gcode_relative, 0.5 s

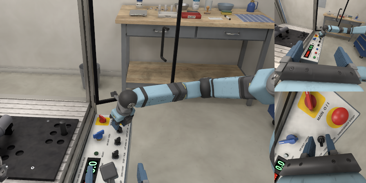R 618 -478 780, 26 -26 -93, -71 -70 0, 33. L 563 58 1056, 18 -98 -7, -98 -17 -5, 94. Camera 510 427 1473, 3 -87 -50, -100 -4 2

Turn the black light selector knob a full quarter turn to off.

T1 G91 G1 X-0.1 Y0.1 Z-7.9 A-0.4 B-0.2 C0.4 S0.0
